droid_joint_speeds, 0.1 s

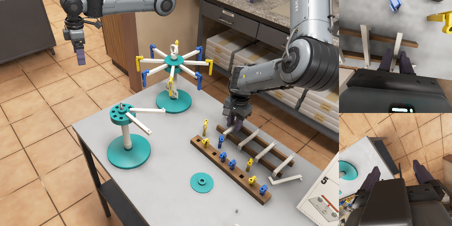R joints 29 -2 -3 75 -2 -98 6, 608 -210 1024, 9 0 -100, 0 -100 0, 94. L joints 46 53 -125 117 -27 -50 -31, 126 243 845, 0 1 -100, 29 -96 -1, 26. Torso joints 697. Base. Camera 643 820 1594, -28 -68 -68, -92 39 0

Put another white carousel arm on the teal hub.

[0.00, 0.00, 0.00, 0.00, 0.00, 0.00, 0.00, 0.00, -0.05, -0.07, -0.01, -0.13, 0.09, 0.05, -0.06, 0.72, 0.000, 0.000, 0.000, 0.00]
